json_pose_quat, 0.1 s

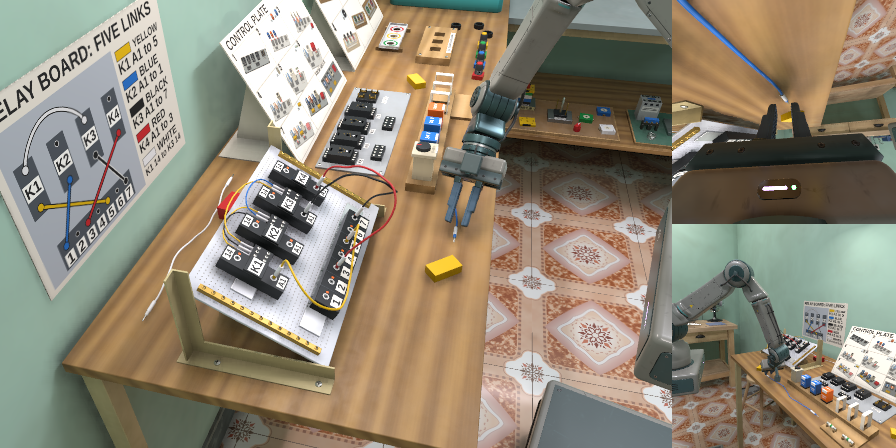R 494 -7 30, -2 71 -71, -100 -3 0, 20. Base. Camera 298 831 708, 36 -68 -64, -88 -47 -1
{"arm": {"position": [0.494, -0.007, 0.030], "rotation": [0.268, -0.662, 0.644, 0.274], "gripper": 0.020}, "base": [0.000, 0.000, 0.000]}

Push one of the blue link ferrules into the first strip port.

{"arm": {"position": [0.493, -0.003, 0.019], "rotation": [0.268, -0.661, 0.645, 0.273]}}
